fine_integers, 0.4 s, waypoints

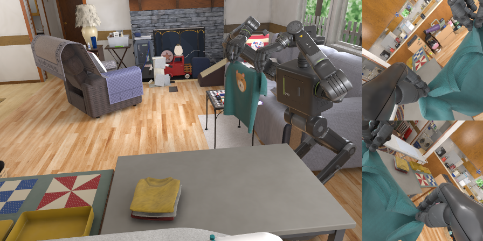R 447 -97 1199, 26 -1 -97, 89 38 24, 0, tips 15 39 125, 21 53 126, 4 53 126, -13 47 121, -28 49 109. L 445 110 1198, 26 0 -97, -90 37 -24, 0, tips 13 -46 124, 22 -50 126, 3 -54 128, -12 -47 122, -28 -49 109. Base. Camera 1298 1126 1547, -36 -83 -42, -91 42 -4
44655,-9740,119933,16246,24209,2041,0,1539,3910,12549,2091,5304,12642,414,5306,12576,-1251,4670,12137,-2799,4910,10924,44513,10993,119758,-16366,24137,-2098,0,1275,-4644,12428,2221,-4996,12559,300,-5420,12797,-1248,-4703,12199,-2808,-4919,10918,0,0,0

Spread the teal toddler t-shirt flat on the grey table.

44947,-10185,119803,16381,24172,2071,0,2000,8041,10289,1880,2723,11414,487,4148,11935,-1246,4760,12157,-2782,4936,10923,44797,10572,119711,-16392,24134,-2086,0,2011,-8348,10336,1797,-2691,11397,495,-3756,11903,-1246,-4738,12195,-2794,-4995,10916,7387,-7079,979
